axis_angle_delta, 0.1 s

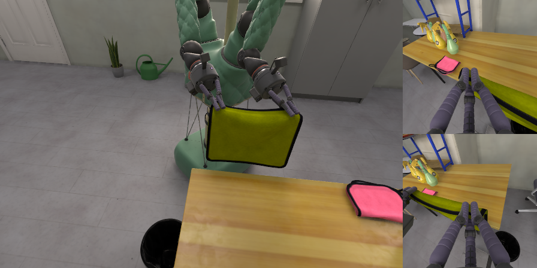R 453 452 963, 28 91 -31, 93 -17 34, 6. L 308 600 965, 21 93 -29, 94 -11 32, 5. Camera 832 824 1324, -48 -57 -66, -78 63 3

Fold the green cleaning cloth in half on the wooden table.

right position: 0.6 0.6 0.4; gripper: 0.6
left position: 0.4 0.5 0.4
